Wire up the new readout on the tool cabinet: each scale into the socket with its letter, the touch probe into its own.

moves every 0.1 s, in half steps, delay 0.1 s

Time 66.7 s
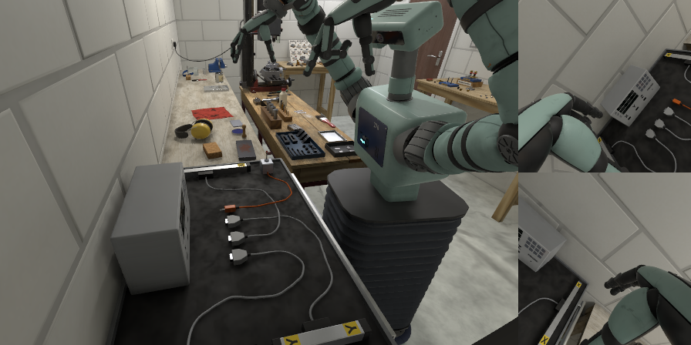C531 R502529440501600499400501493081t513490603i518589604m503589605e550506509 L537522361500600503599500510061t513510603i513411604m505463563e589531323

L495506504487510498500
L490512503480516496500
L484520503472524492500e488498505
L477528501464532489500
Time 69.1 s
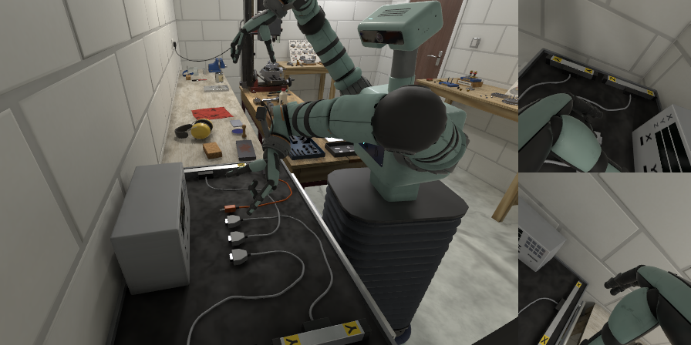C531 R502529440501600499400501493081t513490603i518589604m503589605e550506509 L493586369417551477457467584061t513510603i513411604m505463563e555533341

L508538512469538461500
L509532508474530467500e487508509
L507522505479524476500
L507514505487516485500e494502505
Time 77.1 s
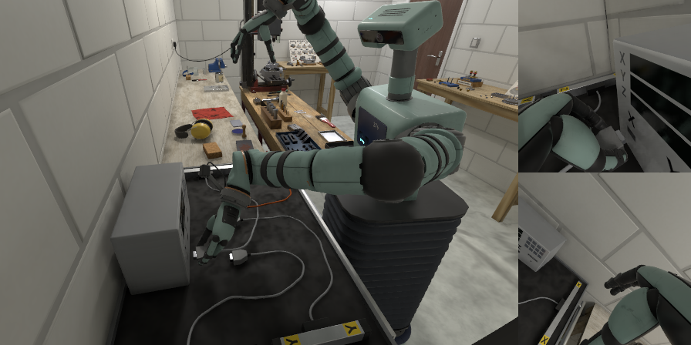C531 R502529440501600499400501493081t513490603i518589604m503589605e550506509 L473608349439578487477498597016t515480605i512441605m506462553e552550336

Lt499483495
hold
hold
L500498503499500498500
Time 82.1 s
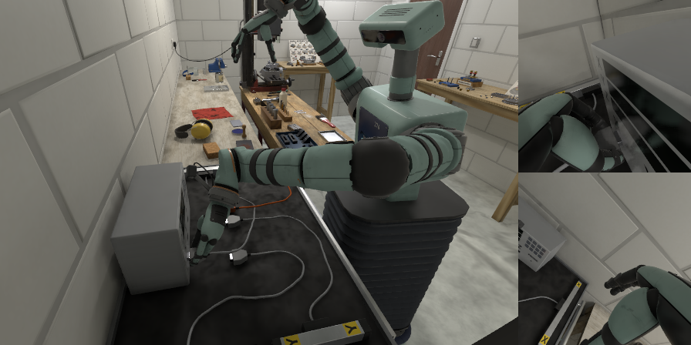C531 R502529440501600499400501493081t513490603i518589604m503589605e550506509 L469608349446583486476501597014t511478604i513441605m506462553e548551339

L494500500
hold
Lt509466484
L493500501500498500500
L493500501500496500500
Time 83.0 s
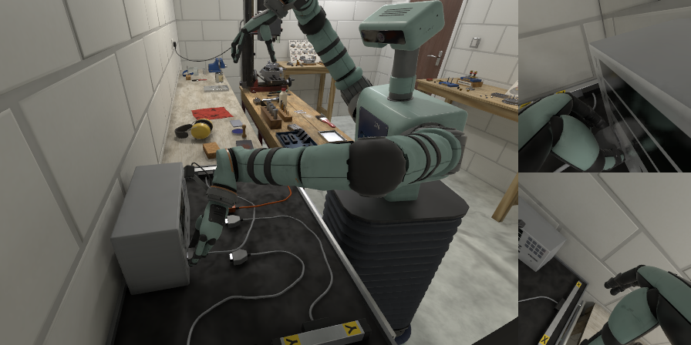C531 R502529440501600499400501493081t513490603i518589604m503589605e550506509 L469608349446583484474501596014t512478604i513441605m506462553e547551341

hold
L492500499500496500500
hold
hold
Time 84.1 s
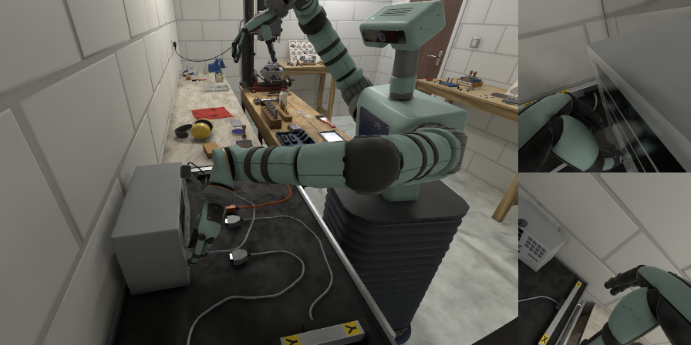C531 R502529440501600499400501493081t513490603i518589604m503589605e550506509 L468608349447583483471501596014t510478604i512440605m506462553e546552342

hold
hold
hold
L494502500
L496502498498502501500
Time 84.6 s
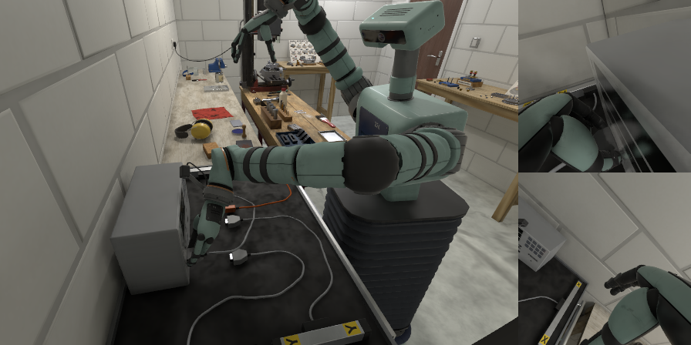C531 R502529440501600499400501493081t513490603i518589604m503589605e550506509 L468608349447583483471501596014t509478604i512440605m506462553e546551342

L497500500498504501500
L500500500500504500500
L500500500500504500500
L503500500498504501500
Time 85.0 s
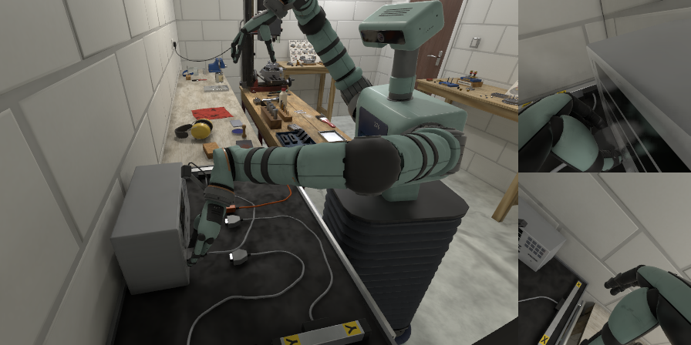C531 R502529440501600499400501493081t513490603i518589604m503589605e550506509 L468608349447583484473501596014t510478604i512440605m506462553e547551341

L504498502498504501500
L507498502500504500500
L507496502501504502500
L507496502
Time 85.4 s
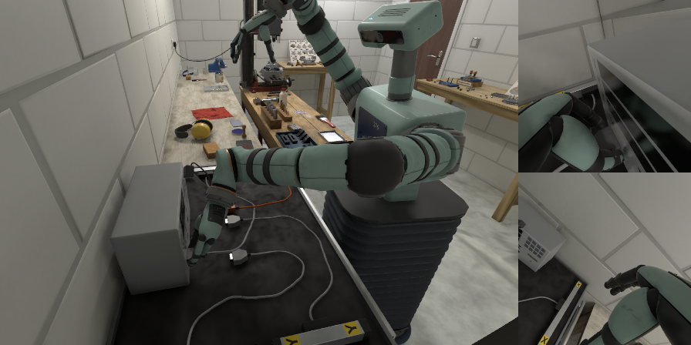C531 R502529440501600499400501493081t513490603i518589604m503589605e550506509 L469608349446583485476502597014t512478604i512441605m506462553e548551340

L507496502500502500500
hold
hold
Lt501481494i503519494
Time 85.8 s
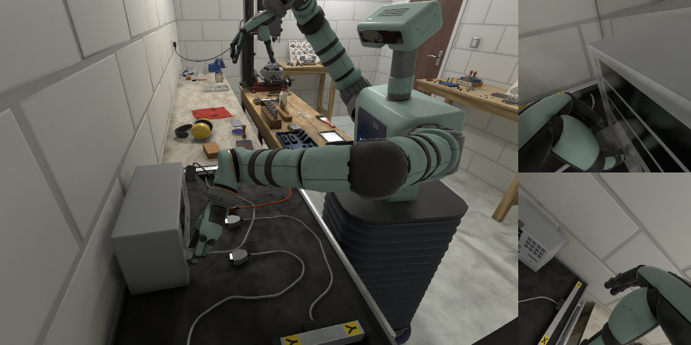C531 R502529440501600499400501493081t513490603i518589604m503589605e550506509 L469608349445583486477501597015t513479604i513441605m506462553e549551339

Lt499500500i500501500
Lt500501500i500499500
Lt500501500i500499500
Lt500501500i500498500
Lt500502500i500498500
Lt500509500i500492500m500501503
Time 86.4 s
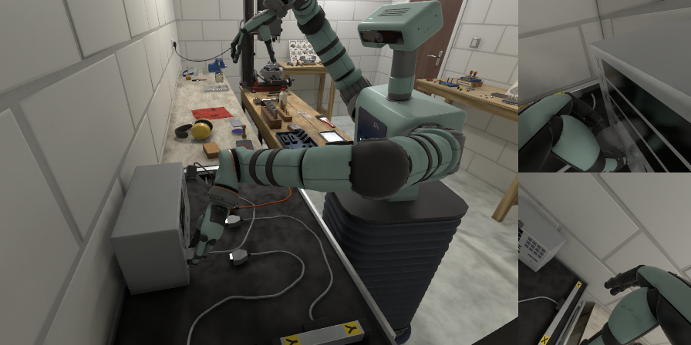C531 R502529440501600499400501493081t513490603i518589604m503589605e550506509 L469608349445583486477501597019t513482604i513438605m506462553e549551339

Lt499508500i500494500m500501506
Lt499505500i500498500m500501506
Lt500501500m500500505
Li500501500m499500504
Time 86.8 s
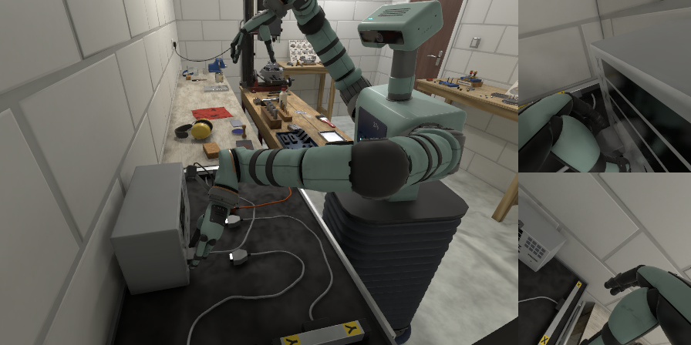C531 R502529440501600499400501493081t513490603i518589604m503589605e550506509 L469608349445583486477501597028t513489605i513432605m506464559e549551339

hold
hold
L504492502
L508486503
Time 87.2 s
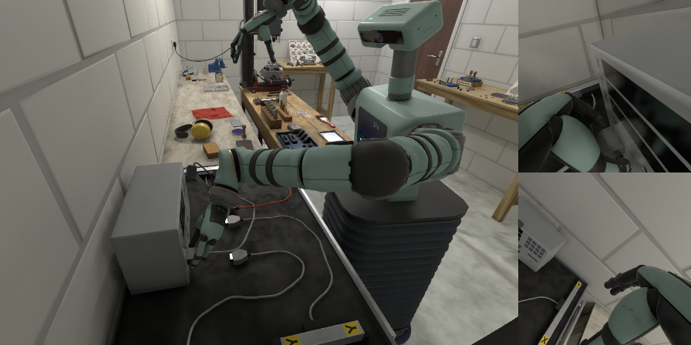C531 R502529440501600499400501493081t513490603i518589604m503589605e550506509 L469608349445583486477501597028t513489605i513433605m505464562e549551339

L511480504
L514476504500500503500
L517474507
L518474511
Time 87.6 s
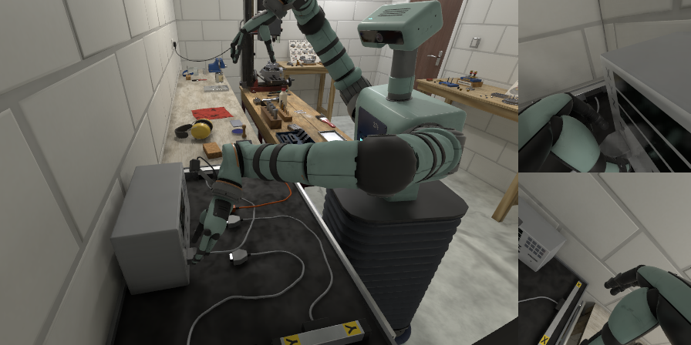C531 R502529440501600499400501493081t513490603i518589604m503589605e550506509 L472604350444582486477501597028t513489605i513433605m505464562e551548338

L519476516500500503500
L521480521
L520482530500500503500
L520488538
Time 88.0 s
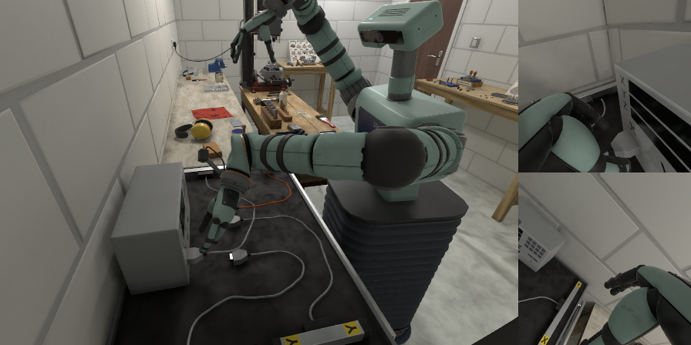C531 R502529440501600499400501493081t513490603i518589604m503589605e550506509 L476600354443581486477501597028t513489605i513433605m505464562e552545338

L521492546500500503500
L522496550500500503500
L522500553500500503500
L520500554
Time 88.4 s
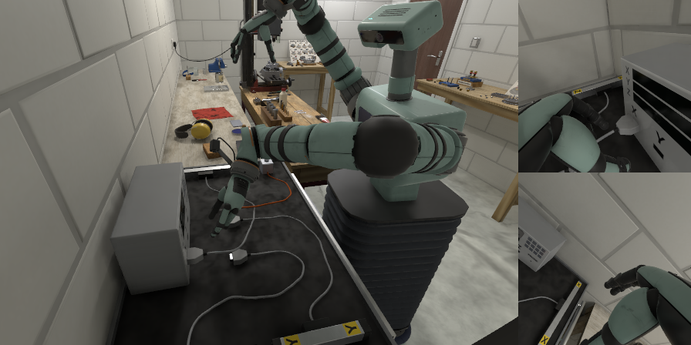C531 R502529440501600499400501493081t513490603i518589604m503589605e550506509 L480599364441579486477500597028t513489605i513433605m505464562e550542342

L520500554501500502500
L519502552500500503500
L516506547500500503500
L517508544501500502500
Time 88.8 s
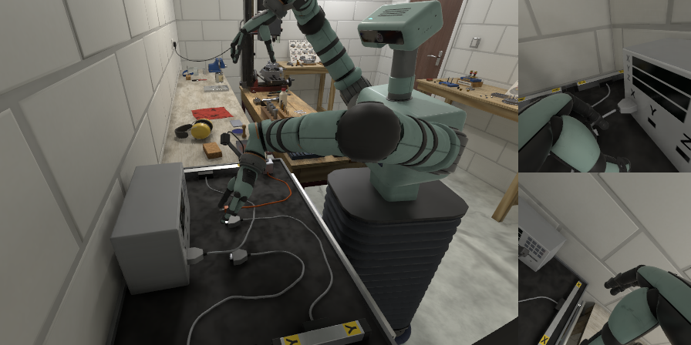C531 R502529440501600499400501493081t513490603i518589604m503589605e550506509 L483601375439578486477500597028t513489605i513433605m505464562e546540349

L516510537501500502500
L513514531500500503500
L511516525500500503500
L509518519
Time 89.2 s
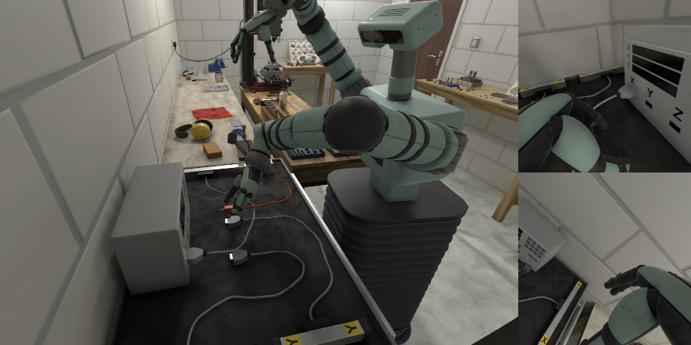C531 R502529440501600499400501493081t513490603i518589604m503589605e550506509 L485604382438577486477499597028t513489605i513433605m505464562e542540354

L507520515501500502500
L506520510
L505516506
L504510505
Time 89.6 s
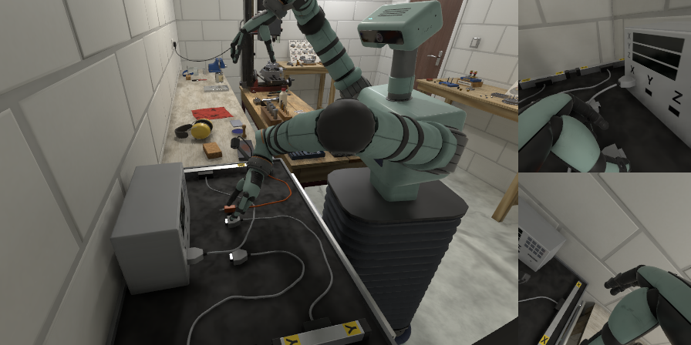C531 R502529440501600499400501493081t513490603i518589604m503589605e550506509 L486609384437577486477499597028t513489605i513433605m505464562e541542356

hold
L504498502
hold
hold
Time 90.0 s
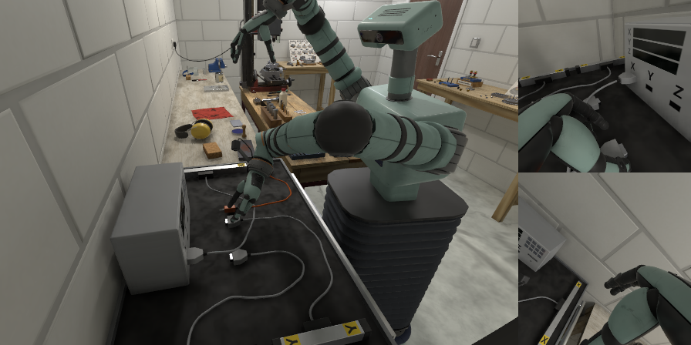C531 R502529440501600499400501493081t513490603i518589604m503589605e550506509 L487610385437577487477498597028t513489605i513433605m505464562e540542356

L500500500500500503500
L500504500
L501508502
L503512500
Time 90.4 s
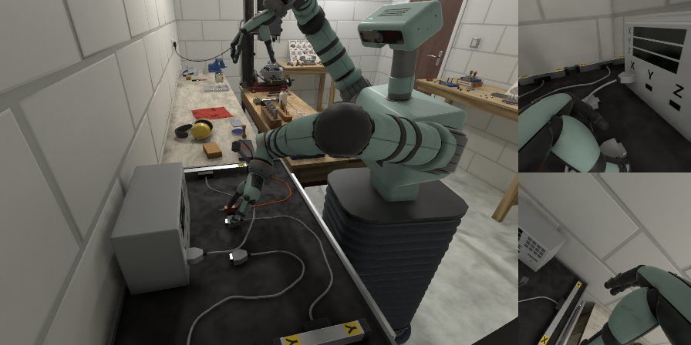C531 R502529440501600499400501493081t513490603i518589604m503589605e550506509 L486611385436576487477498597028t513489605i513433605m505464562e540543356

L503514500
L503514500
L500512500
L500512500
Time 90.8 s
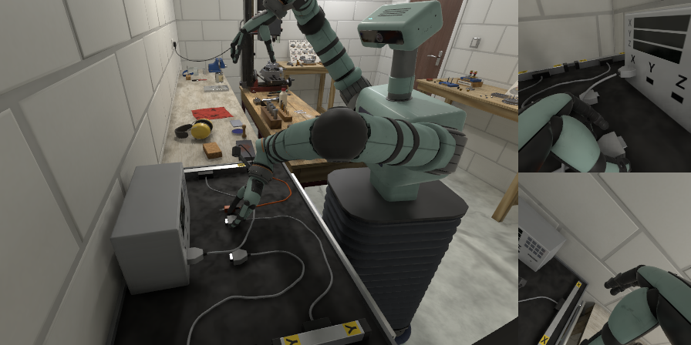C531 R502529440501600499400501493081t513490603i518589604m503589605e550506509 L486615385436576486477498597028t513489605i513433605m505464562e539546357

L501510502
L501506502
hold
hold
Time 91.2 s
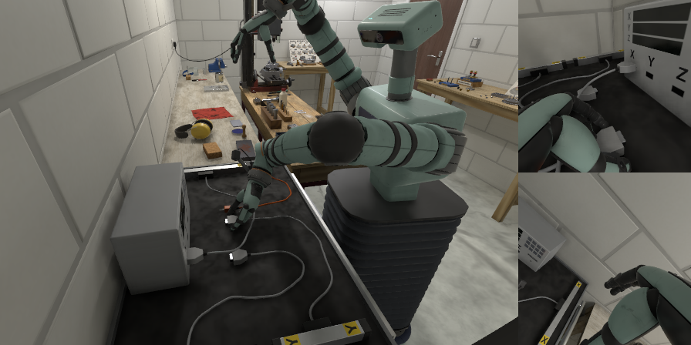C531 R502529440501600499400501493081t513490603i518589604m503589605e550506509 L486617385436576487477498597028t513489605i513433605m505464562e538547357

hold
Lt499497500i500503500
Lt499495500i500505500
hold
Lt500495500i500505500
Lt500496500i500506500
Lt500496500i500506500
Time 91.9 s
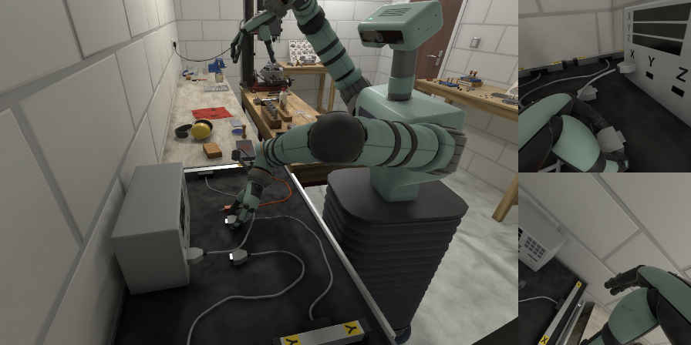C531 R502529440501600499400501493081t513490603i518589604m503589605e550506509 L486617385436576487477498597021t513484605i513438606m505464562e538547357

Lt499496500i500506500
Lt499499500i500502500
Lt500486497i501515496m500500499
Lt502473491i504528489m501500497
L500496500t503468488i505531486
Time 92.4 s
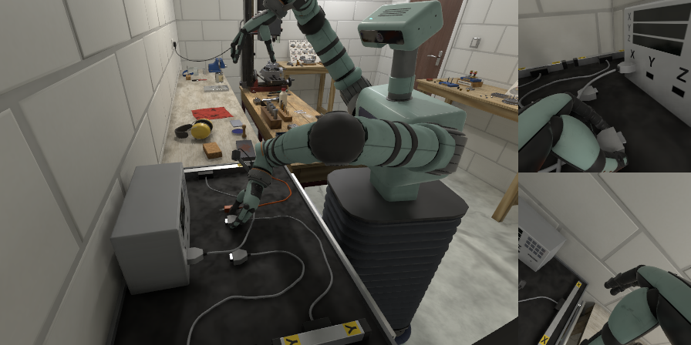C531 R502529440501600499400501493081t513490603i518589604m503589605e550506509 L486617385436576486477498597016t513481605i513442606m505464561e538547357

L496494498t503466486i506533484m500500497
L492488497t503468487i506531485m500500497
L490486495t502475491i504525490
L491484492500500497500t501483495i502518494m500500497
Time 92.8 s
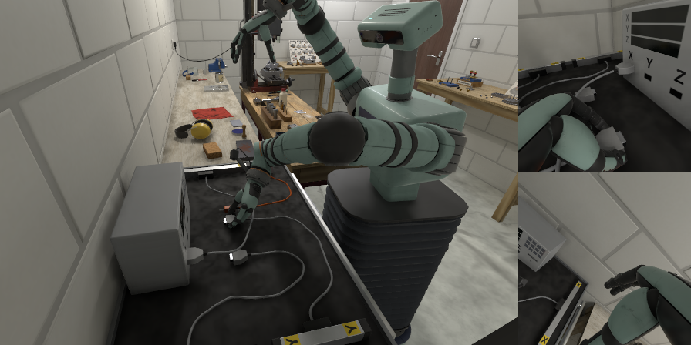C531 R502529440501600499400501493081t513490603i518589604m503589605e550506509 L484616384436576486477498597015t513480604i513442605m505464557e539547356

L488484489t501485496i503516495
L487484485t501484496i503516495m500500498
L486486481m500500498
L486486478
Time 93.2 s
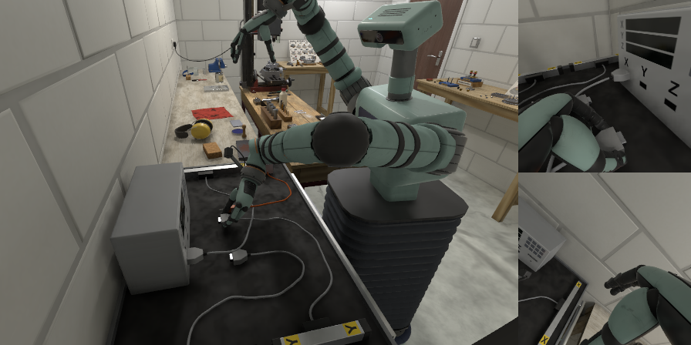C531 R502529440501600499400501493081t513490603i518589604m503589605e550506509 L481613381438577487477498597016t513481604i514442605m505464555e540547354

L486488475
L486488472m500499499
L486490472500498500500
L485490473
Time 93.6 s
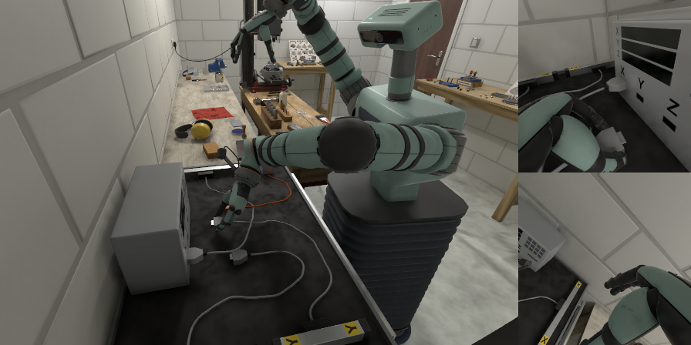C531 R502529440501600499400501493081t513490603i518589604m503589605e550506509 L478611375438577487477498597016t513482604i513443605m505463553e542548350

L486490475500500500500
L485490476502500499500
L486492478
L486490481
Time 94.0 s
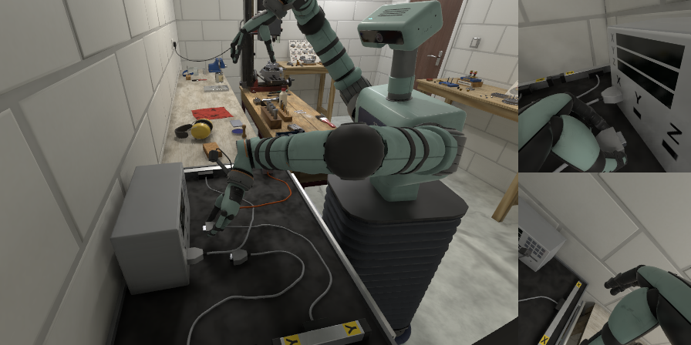C531 R502529440501600499400501493081t513490603i518589604m503589605e550506509 L474610369439578487476498597016t513482604i513443605m505463553e543549347

L487490482
L490490485
L492492488499500498500
L493494492
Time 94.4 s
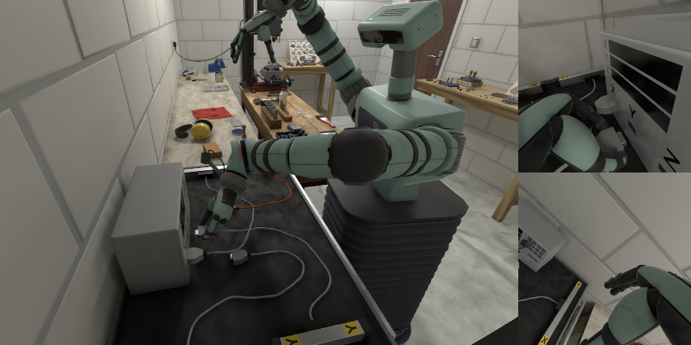C531 R502529440501600499400501493081t513490603i518589604m503589605e550506509 L471608365439578487476498597016t513482604i513443605m505463553e544549346

L496494495
L499494498
hold
hold
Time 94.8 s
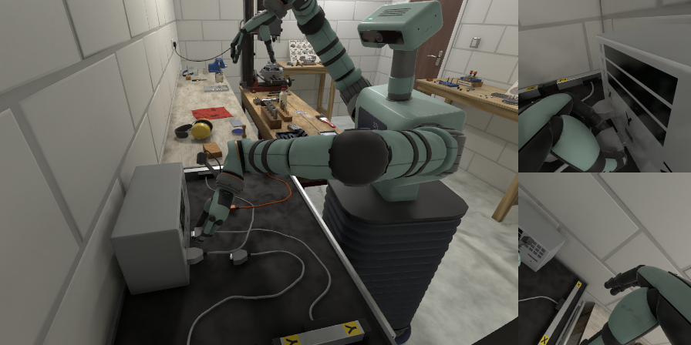C531 R502529440501600499400501493081t513490603i518589604m503589605e550506509 L470608364439578486476498597016t513482604i513443605m505463553e544550345

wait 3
L503496500500498500500
L500496500t502483495
L500496500500500497500
L499496498500500497500
